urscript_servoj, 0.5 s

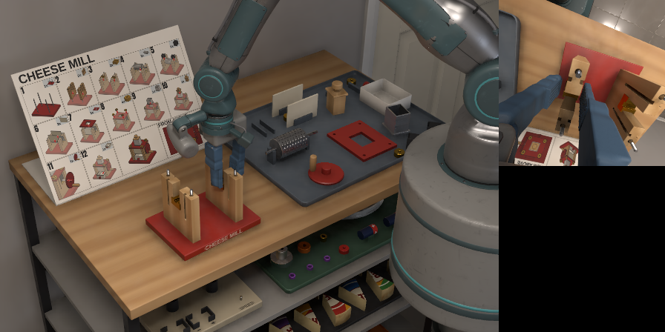R joints -40 48 107 0 25 36, 433 337 107, 0 0 -100, -7 100 0, 35. Torso joints 369. Base. Camera -759 1073 1165, 67 -46 -59, -56 -83 1
servoj([-0.6983, 0.8307, 1.8686, -0.0036, 0.4425, 0.6349])
rq_move(157)
set_torso([0.369])
set_base([0.000, 0.000, 0.0000])

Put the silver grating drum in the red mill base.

servoj([-0.6977, 0.7160, 1.8899, -0.0026, 0.5374, 0.6333])
